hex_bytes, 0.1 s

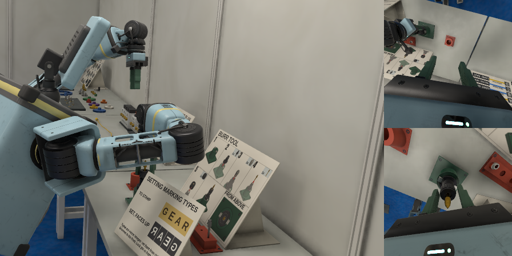R -117 508 1494, 0 100 1, 90 0 -44, 44. L -195 242 1716, 6 99 -15, -36 16 92, 55. Camera 634, 2 22 98, 100 -9 0

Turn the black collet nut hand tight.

8008008008008027F6A6C800800800800800800802
